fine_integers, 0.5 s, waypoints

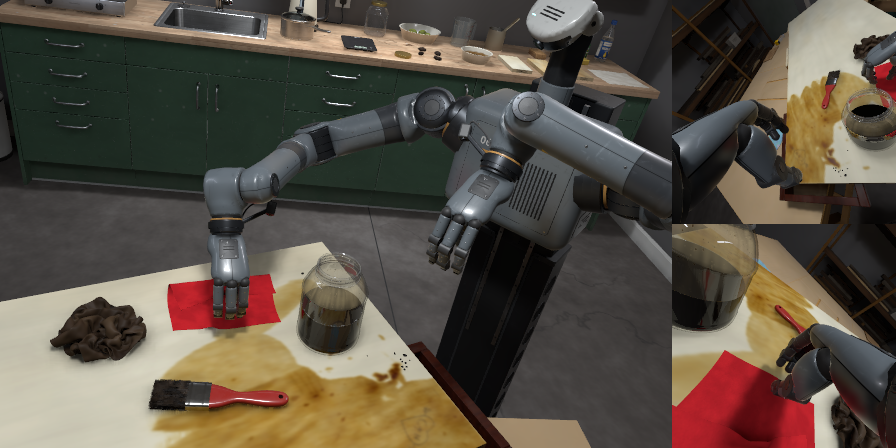R 613 -266 959, 1 0 -100, 59 81 1, 22, tips 17 27 124, 25 65 125, 6 66 125, -14 66 121. L 440 46 1188, -1 0 -100, -100 -5 1, 58, tips 17 -10 124, 27 -84 125, 6 -84 125, -16 -84 121. Camera 1177 343 1684, -69 -49 -53, -65 75 14
61256,-26612,95886,9737,29772,112,2182,1691,2728,12391,2518,6547,12504,560,6573,12478,-1431,6639,12122,43979,4620,118828,22662,-21658,-17,5785,1683,-964,12371,2694,-8398,12469,560,-8399,12479,-1590,-8391,12084

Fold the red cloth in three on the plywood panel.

61063,-26384,92847,8708,30097,111,2212,1694,2695,12398,2529,6566,12509,560,6592,12485,-1475,6636,12047,43995,4645,118838,22662,-21655,-19,5766,1684,-936,12346,2662,-8378,12436,560,-8394,12483,-1590,-8322,12072
